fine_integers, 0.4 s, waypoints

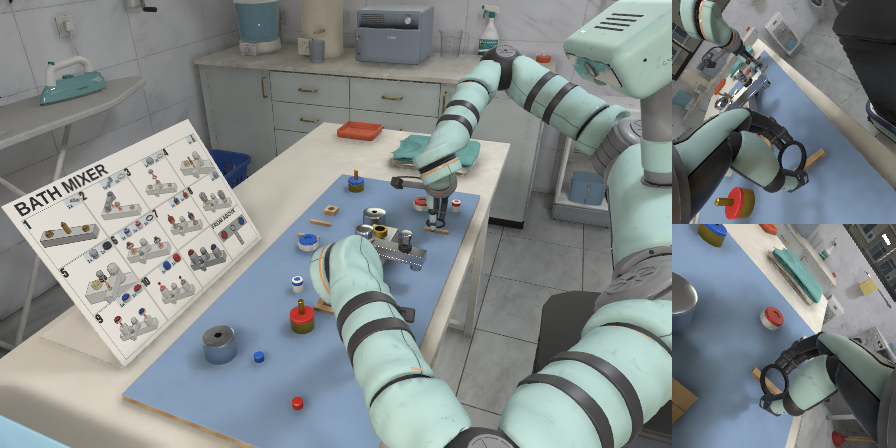R 454 -198 43, 0 0 -100, 0 -100 0, 37, tips 13 13 104, 20 63 106, 5 63 106. L 454 199 58, 0 0 -100, -8 100 0, 37, tips 13 -13 104, 20 -62 105, 6 -63 105. Base. Camera 264 759 587, 36 -79 -50, -92 -40 -3
45419,-19850,4272,31384,-22,-9,3721,1257,1317,10450,2018,6307,10566,539,6288,10561,45409,19891,5755,1279,-31351,11,3670,1287,-1326,10425,2015,-6209,10546,582,-6302,10521,0,0,0

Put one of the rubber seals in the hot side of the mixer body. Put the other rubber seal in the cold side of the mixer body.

45370,-19883,4171,31384,-20,-15,2225,1268,1744,10421,1997,6172,10547,538,6032,10513,46665,18538,8011,5278,-30958,117,2185,1313,-1742,10408,1970,-6021,10477,576,-6048,10474,1,-6,-1
